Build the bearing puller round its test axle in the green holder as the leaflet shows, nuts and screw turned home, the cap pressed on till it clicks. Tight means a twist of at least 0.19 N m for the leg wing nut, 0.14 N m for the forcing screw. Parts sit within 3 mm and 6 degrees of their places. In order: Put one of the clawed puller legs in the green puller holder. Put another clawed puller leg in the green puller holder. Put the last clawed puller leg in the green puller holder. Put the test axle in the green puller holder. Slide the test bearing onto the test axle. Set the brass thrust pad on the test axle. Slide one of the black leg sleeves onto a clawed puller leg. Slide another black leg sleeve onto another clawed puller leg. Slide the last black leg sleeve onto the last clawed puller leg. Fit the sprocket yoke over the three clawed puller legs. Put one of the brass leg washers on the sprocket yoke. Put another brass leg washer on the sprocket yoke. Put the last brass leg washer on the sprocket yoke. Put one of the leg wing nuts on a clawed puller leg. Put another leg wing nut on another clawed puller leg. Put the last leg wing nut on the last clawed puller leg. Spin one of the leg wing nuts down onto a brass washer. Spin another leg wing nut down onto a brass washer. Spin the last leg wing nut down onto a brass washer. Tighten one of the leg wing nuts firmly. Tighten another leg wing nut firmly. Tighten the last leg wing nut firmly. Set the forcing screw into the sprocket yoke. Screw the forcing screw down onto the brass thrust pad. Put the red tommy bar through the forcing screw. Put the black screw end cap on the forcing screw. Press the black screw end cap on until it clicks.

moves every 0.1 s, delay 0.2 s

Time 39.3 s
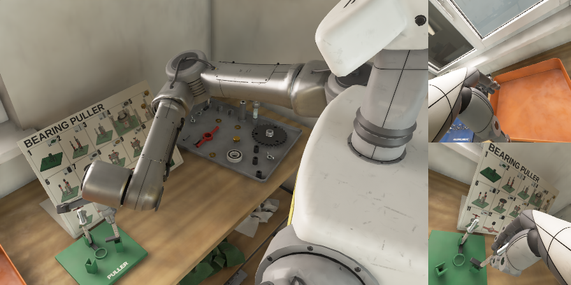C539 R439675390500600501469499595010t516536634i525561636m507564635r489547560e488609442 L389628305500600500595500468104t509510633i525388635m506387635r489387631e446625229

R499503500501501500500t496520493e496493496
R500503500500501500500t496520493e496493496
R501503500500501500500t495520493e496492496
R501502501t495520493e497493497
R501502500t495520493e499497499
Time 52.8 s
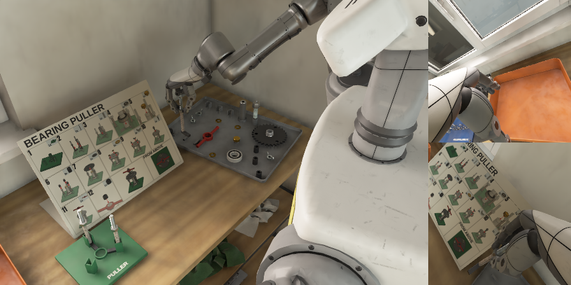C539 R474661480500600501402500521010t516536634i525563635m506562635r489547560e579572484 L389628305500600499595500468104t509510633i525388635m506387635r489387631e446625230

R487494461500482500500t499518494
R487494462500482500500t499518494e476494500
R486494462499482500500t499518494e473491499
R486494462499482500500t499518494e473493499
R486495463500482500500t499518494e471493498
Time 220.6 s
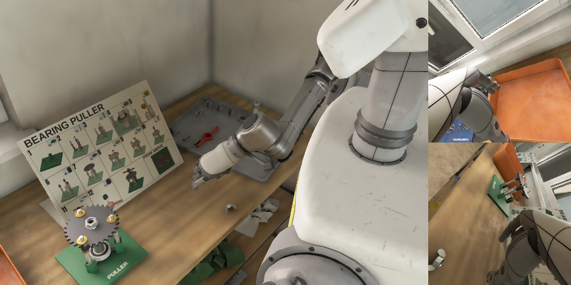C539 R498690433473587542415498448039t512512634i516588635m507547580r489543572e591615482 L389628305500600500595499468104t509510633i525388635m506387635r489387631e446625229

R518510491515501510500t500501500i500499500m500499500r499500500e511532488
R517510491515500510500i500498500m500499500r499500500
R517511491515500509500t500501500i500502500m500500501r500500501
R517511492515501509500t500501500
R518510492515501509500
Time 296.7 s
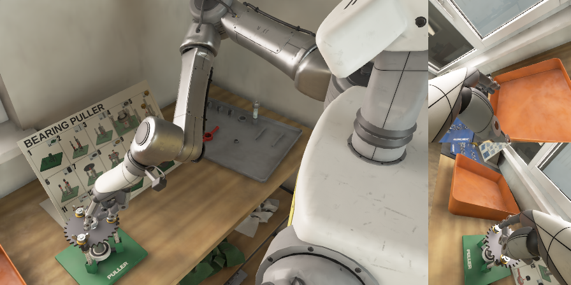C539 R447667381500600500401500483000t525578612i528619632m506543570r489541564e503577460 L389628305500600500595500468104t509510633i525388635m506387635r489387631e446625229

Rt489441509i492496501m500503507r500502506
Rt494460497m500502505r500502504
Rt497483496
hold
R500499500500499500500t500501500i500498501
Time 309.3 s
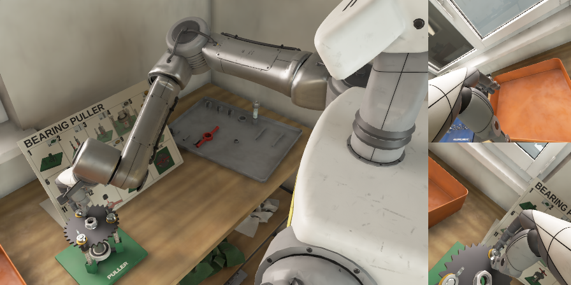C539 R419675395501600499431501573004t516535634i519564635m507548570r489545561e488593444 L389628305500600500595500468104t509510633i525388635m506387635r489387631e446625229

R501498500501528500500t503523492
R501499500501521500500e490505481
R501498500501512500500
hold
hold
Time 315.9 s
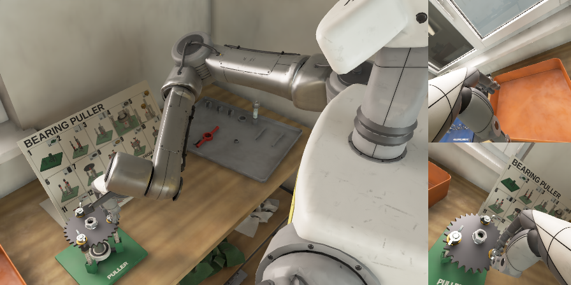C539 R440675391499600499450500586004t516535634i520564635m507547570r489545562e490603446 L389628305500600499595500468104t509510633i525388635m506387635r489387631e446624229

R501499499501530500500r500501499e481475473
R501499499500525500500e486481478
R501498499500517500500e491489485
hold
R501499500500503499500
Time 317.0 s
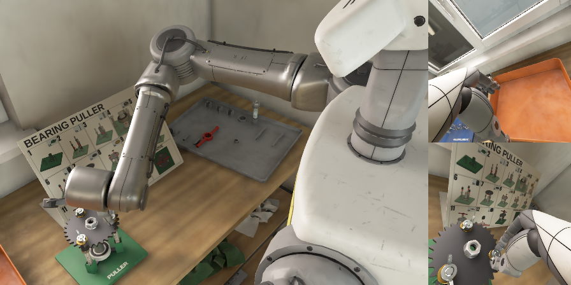C539 R439675391500600500496500600005t516534634i518564635m507548568r489546560e482592435 L389628305500600500595500468104t509510633i525388635m506387635r489387631e446625229

R501498500i500500499
Rt500499500i500500499
R501492501t499496500i500504500m500500501r500500501e498490498
R501481500t499492499i499508500m500499506r500498505e498475496
R506473506t499493499i498509500r500499506e502470502
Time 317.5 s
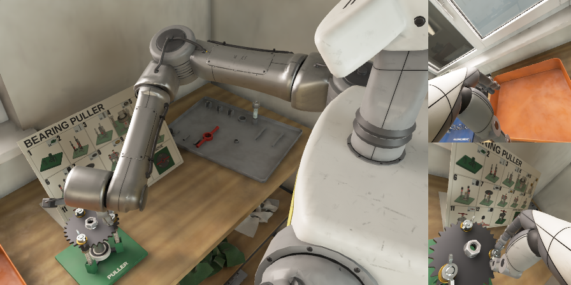C539 R439675391500600500498500600009t515532634i519567635m507548568r489546560e482591434 L389628305500600500595500468104t509510633i525388635m506387635r489387631e446624229

R514471517500501500500t499496500i498505500m500500507r500499506e511475517
R522477529t500500501i499501500m500500506r500499506e520487531
R528489539500501500500m500500502r500499505e525496537
R532500544m500500502
R532503545t500501500m500500502
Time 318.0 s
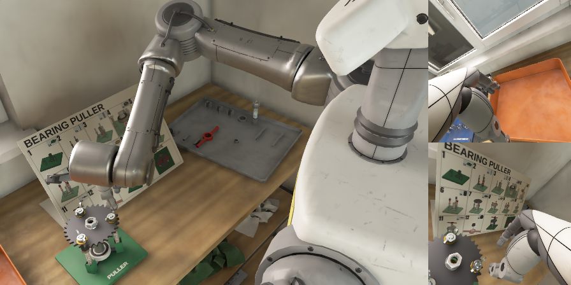C539 R446662399499600500498500600020t514525634i517576635m507547577r489544569e490580446 L389628305500600500595500468104t509510633i525388635m506387635r489387631e446625229

R532504544500501499500
R532504543m500500502
R532504544e539498532
R533505545501501500500e541496530
R533505544500502500500e543497527
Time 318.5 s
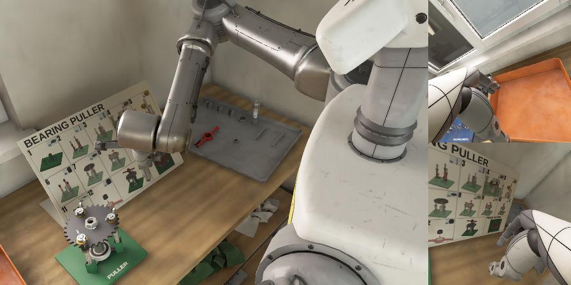C539 R463664424500600500499500600019t514526635i517575635m507547580r489544571e510579467 L389628305500600500595500468104t509510633i525388635m506387635r489387631e446624229

R532504544e546498525
R532504544e548498522
R532504544
R532504543501501500500
R532504544
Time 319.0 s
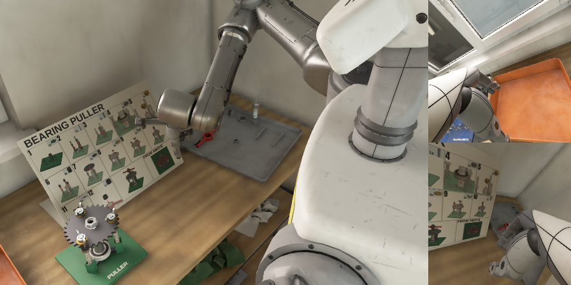C539 R480667448500600500501500600019t514526635i517575635m507547580r489544571e537577481 L389628305500600500595500468104t509510633i525388635m506387635r489387631e446624229

R532504544500501500500e549495508
R532504543500501500500e548494505
R532504543e546495502
R532504544
R532504543500501500500
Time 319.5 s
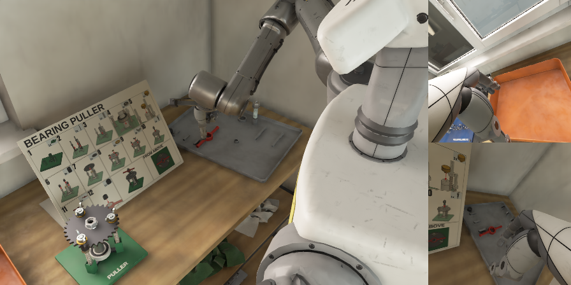C539 R497670472500600500503500600019t514526635i517575635m507547580r489544571e565574485 L389628305500600500595500468104t509510633i525388635m506387635r489387631e446624229

R532504543
R531503543501501501500
R531503543501501501500
R532503543
R532503542500501500500
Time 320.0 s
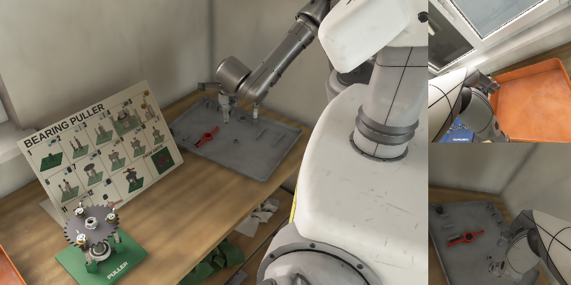C539 R513672497500600500504500600019t514526635i517575635m507547580r489544571e588572483 L389628305500600500595500468104t509510633i525388635m506387635r489387631e446624229

R531504542
R531504543501501501500
R530503541501501501500
R528502537501501500500
R523501531501501500500
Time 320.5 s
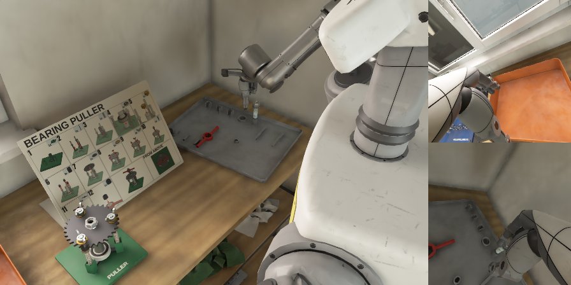C539 R531675521500600499505501600019t514526635i517575635m507547580r489544571e599570479 L389628305500600500595500468104t509510633i525388635m506387635r489387631e446624229

R517501523
R511500514
R505500505
R501499500
hold
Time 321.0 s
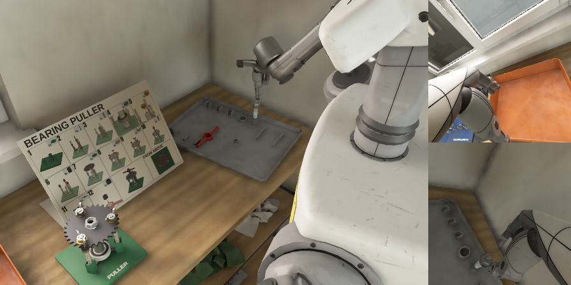C539 R540676535500600500506500600019t514526635i517575635m507547580r489544571e601570478 L389628306500600499595500468104t509510633i525388635m506387635r489387631e446624229

hold
hold
hold
R500499497
hold
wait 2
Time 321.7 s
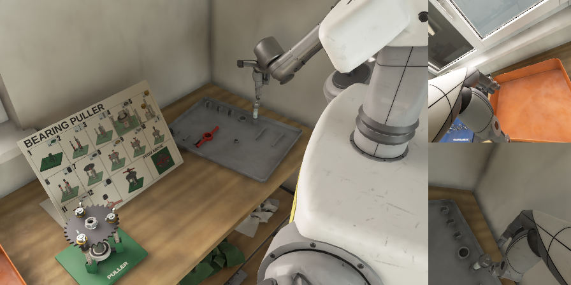C539 R540676534500600500506500600019t514526635i517575635m507547580r489544571e601570478 L389628305500600499595500468104t509510633i525388635m506387635r489387631e446624229

R501507499500502500500
R502515499500503500500
R501519500500502500500e484507507
R501520500
R500516499
R502511498
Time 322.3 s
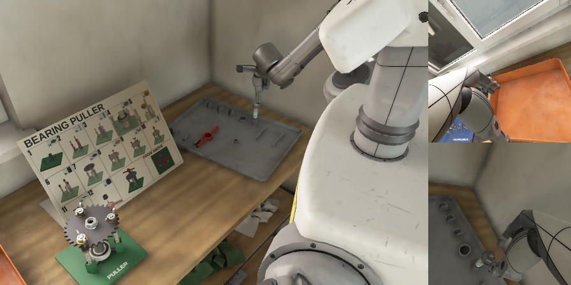C539 R540683534500600500509500600019t514526635i517575635m507547580r489544571e596572480 L389628305500600499595500468104t509510633i525388635m506387635r489387631e446624229

R501504498
R501500499
hold
hold
R499499499
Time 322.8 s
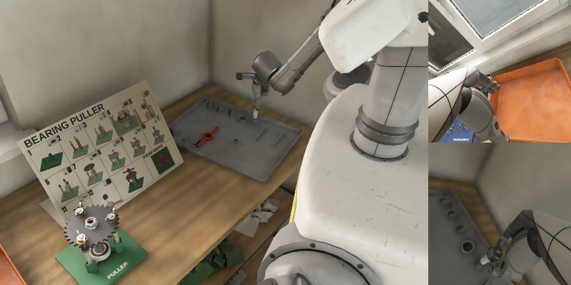C539 R540688534500600500509500600019t514526635i517575635m507547580r489544571e595574481 L389628305500600499595500468104t509510633i525388635m506387635r489387631e446624229

hold
hold
R500498499
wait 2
Rt501503500
Rt501506500i500496500
Rt501506500
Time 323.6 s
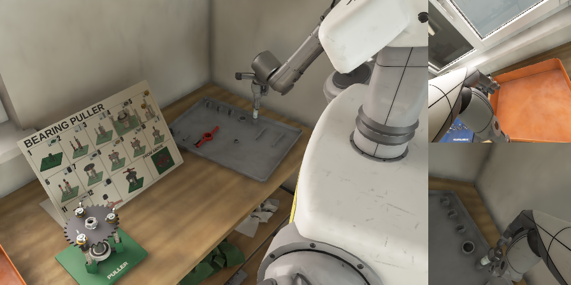C539 R540688534500600500509500600018t515527635i517575635m507547580r489544571e594574481 L389628305500600499595500468104t509510633i525388635m506387635r489387631e446624229

Rt501505500i500496500
Rt501505500i500496500
Rt501505500i500496500
Rt500505499i500496499
Rt501515495i502485495m500500498r500500498
Rt503525490i504476491m500500496r500500497
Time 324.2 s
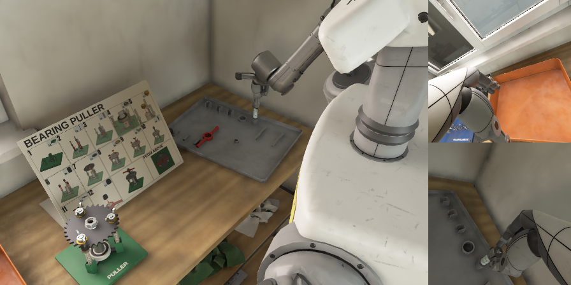C539 R540688534500600500509500600009t516534635i517571636m507547580r489544571e594574481 L389628305500600499595500468104t509510633i525388635m506387635r489387631e446624229

Rt503527489i505473490r500500497
Rt502528489i504473489m500500497r500500497
R501498499t502526489m500500497r500500497
R501495499t503526490m500500497r500500497
R501491499t503527489m500500497r500501497
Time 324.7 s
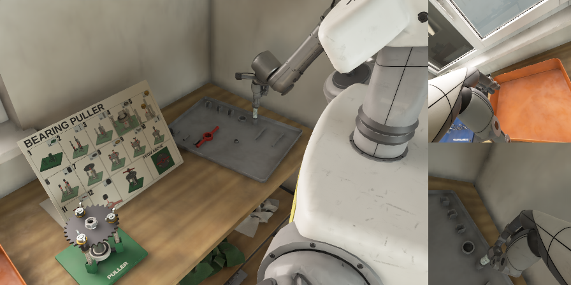C539 R540688534500600500509500600006t516536634i516570635m507547575r489544567e594574481 L389628306500600499595500468104t509510633i525388635m506387635r489387631e446624229

R500485499t503527489m500500497r500501497
R500479498t503527489m500500497r500501497
R499473496500498500500t502527489m500500497r500501497
R496470492500494500500t502527489m500501497
R487473481500489500500t502527489r500501499
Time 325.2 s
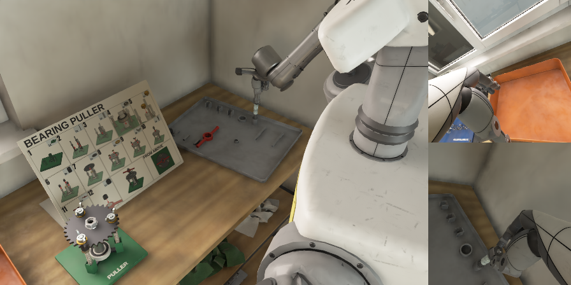C539 R540681534500600500509500600006t516536634i516570635m507547571r489545562e599570479 L389628306500600499595500468104t509510633i525388635m506387635r489387631e446624229

R479479470500485500500t502527489
R473485464500482500500t502527489
R471490462500481500500t502527489
R471492461499481500500t502527489
R472493461499482501500t502527489
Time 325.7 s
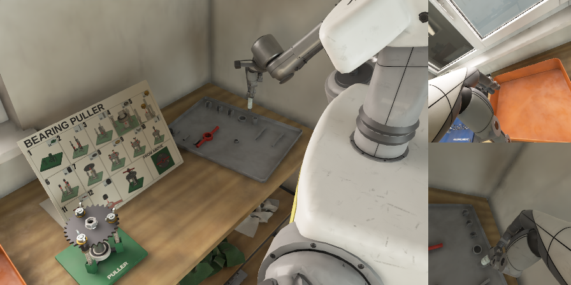C539 R529670521500600500483500599007t516536634i516570635m507548568r489546560e604567476 L389628305500600499595500468104t509510633i525388635m506387635r489387631e446624229

R472493460499482501500t502527489
R472493460500481500500t502526489
R471492461500481500500t502526489
R471492461499482501500t502526489i505472489
R471493461499482501500t502526489
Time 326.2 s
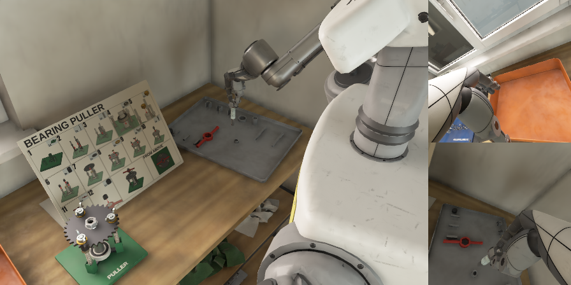C539 R514666500501600501450500587007t516536634i516570635m507548568r489546560e601568477 L389628305500600499595500468104t509510633i525388635m506387635r489387631e446624229

R472493461499481500500t501526490e480501506
R472493461499481500500t501526490
R471491461500481501500t501527490
R472493461500482500500t501527489i505473489
R472493461499482500500t501527489
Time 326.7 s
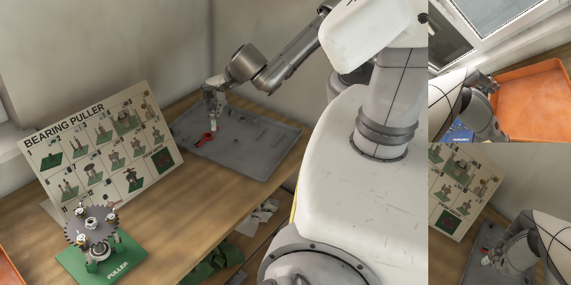C539 R497663478500600500423500564007t516536634i516569635m507548568r489546560e592569481 L389628305500600499595500468104t509510633i525388635m506387635r489387631e446625229

R472492461499482501500t501527489
R472492461500482501500t501527490
R472493461500481500500t502527490e466499505
R472492462499481500500t502527490e463497502
R472492461499482500500t502527490e462498501
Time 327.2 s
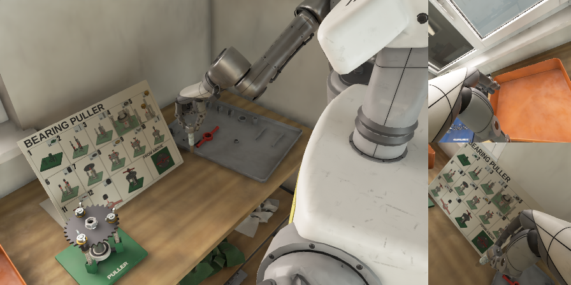C539 R481660457500600500406500533007t516536634i521569635m507548568r489546560e576570484 L389628305500600499595500468104t509510633i525388635m506387635r489387631e446624229

R472492461500482501500t502527490e460498499
R472492461500481501500t502527489
R472492462499482500500t503527489
R472492462499482500500t503527489
R472492461500482501500t503527489
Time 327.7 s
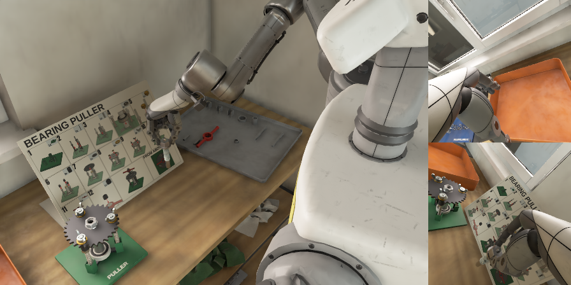C539 R465656436501600500400501498007t516536634i521569635m507548568r489546560e555568483 L389628305500600499595500468104t509510633i525388635m506387635r489387631e446624229

R472492461500482501500t503527490e455491486
R472492461499481501500t504527490e455486482
R473491462499481501500t504527490
R473492463500482501500t504527489
R473492463500483501500
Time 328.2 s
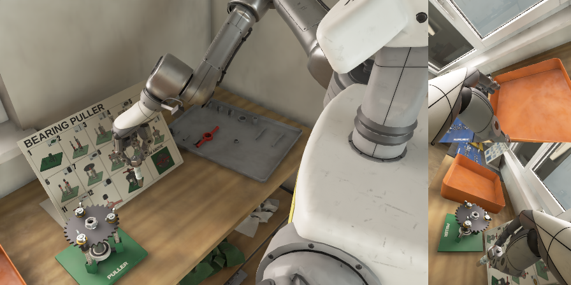C539 R449653414501600500407501463007t516536634i521569635m507548568r489546560e531562475 L389628305500600499595500468104t509510633i525388635m506387635r489387631e446624229

R475492465500484500500
R478493469500485500500e462472462
R480494472500486501500e465470457
R484494477499489501500
R487495481499491500500
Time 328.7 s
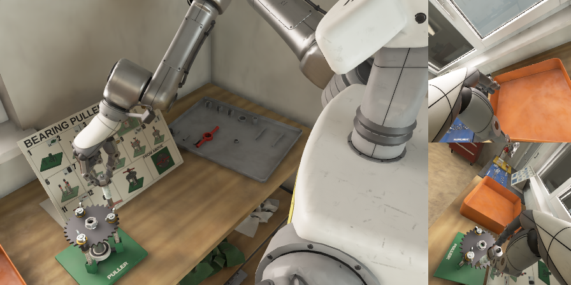C539 R435650395501600500423501436006t516536634i521569635m507548568r489546560e510549456 L389628305500600499595500468104t509510633i525388635m506387635r489387631e446624229

R491496485500493500500
R493495490501496501500
R498497495501498501500
hold
R503500503t507527489
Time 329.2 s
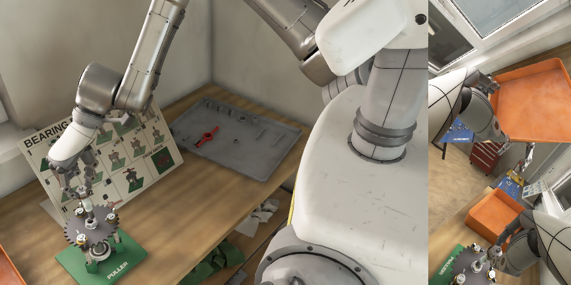C539 R428648386500600500433500426006t516536634i521569635m507548568r489546560e500534431 L389628304500600500595500468104t509510633i525388635m506387635r489387631e446624229

Rt507527489
Rt507527489
Rt508527489
R503500499t508527489
R504500500t508527489
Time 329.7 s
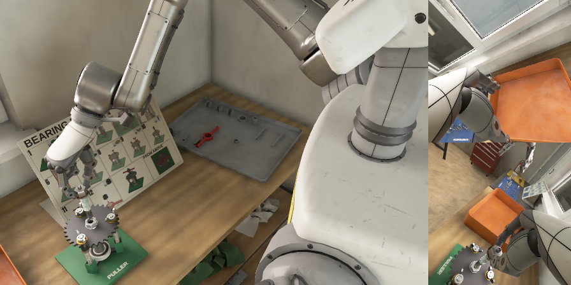C539 R428648387500600500433500426006t516536634i521569635m507548568r489546560e500534431 L389628305500600500595500468104t509510633i525388635m506387635r489387631e446624229

R504500500t508527489
Rt509527489
Rt509527489
Rt509527489
R503500499t509527489
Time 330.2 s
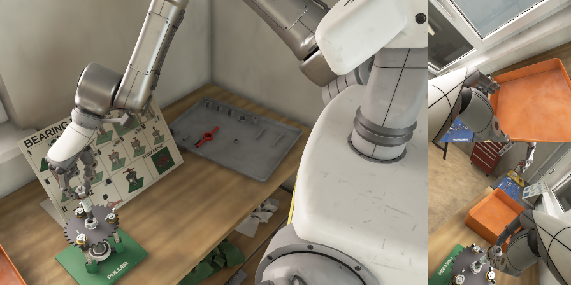C539 R428648387500600500433500426006t516536634i521569635m507548568r489546560e500535432 L389628305500600500595500468104t509510633i525388635m506387635r489387631e446624229

R503502500499500501500t510527489
R503504502t510527489
R502504503499501502500t510527489
R502503501t510527489
R503503504499501502500t510527489
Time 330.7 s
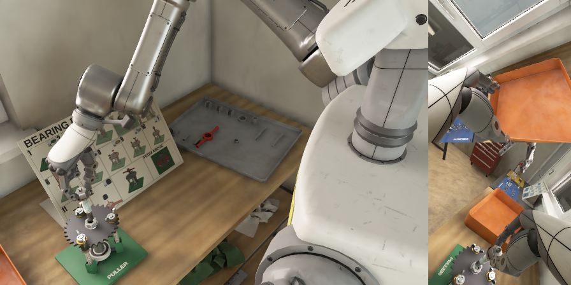C539 R428649387499600500433499426006t516536634i521569635m507548568r489546560e502542443 L389628305500600500595500468104t509510633i525388635m506387635r489387631e446624229

R502503501t511527489
R502504500t511527489
R502505499500500501500t511527489
R502505500t511527489
R503505500t512527489
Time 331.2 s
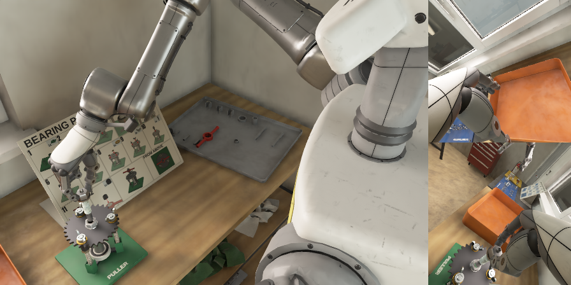C539 R428652388497600499432497427006t516536634i521569635m507548568r489546560e504552452 L389628305500600500595500468104t509510633i525388635m506387635r489387631e446624229

R503505500t512527489i501472489
R502505500t512527489
R502504500t513527489i497471487
R502504500t513527489i488471486
R502505500t514526489i492470486
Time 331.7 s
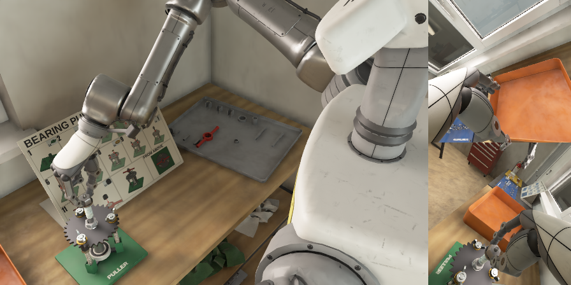C539 R428655388497600499432497427003t516537634i535566635m507548568r489546560e503557454 L389628305500600500595500468104t509510633i525388635m506387635r489387631e446624229

R502504500t514528488i503474490
R502504500t514529488i504475491
R502504500t514528488
R502505500t514527488i503474489
R502504501t514527489i503473489
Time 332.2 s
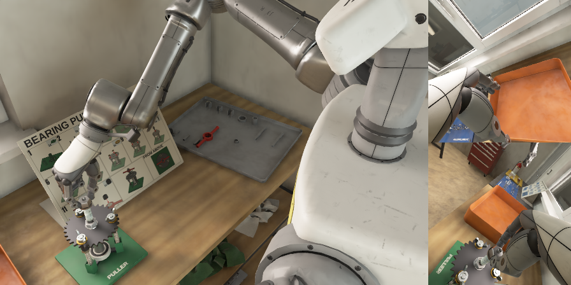C539 R428658388497600499432497427006t516536634i518570636m507548568r489546560e503561455 L389628305500600500595500468104t509510633i525388635m506387635r489387631e446624229

Rt514527489
Rt513527489i504475490
Rt514527489i504474490
Rt513527489i504474490
R502501500500505500500t512524491i503477492
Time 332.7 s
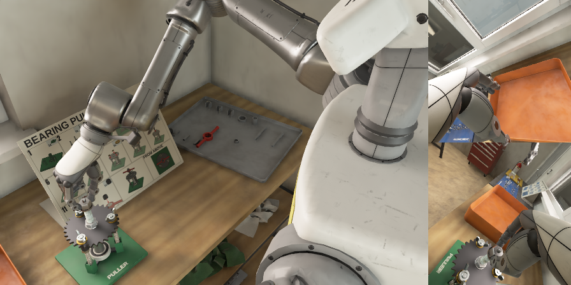C539 R428659388496600499432497427006t516536634i516570635m507548568r489546560e503562456 L389628305500600500595500468104t509510633i525388635m506387635r489387631e446624229

R502502499500516500500t511521492i503479493
R502502500500529500500t511520493i503481494
R502501500500541500500t510519494e502548512
R501501499500549500500t509518494i502482494
R500501498500551501500t509517495i502482495e479527483
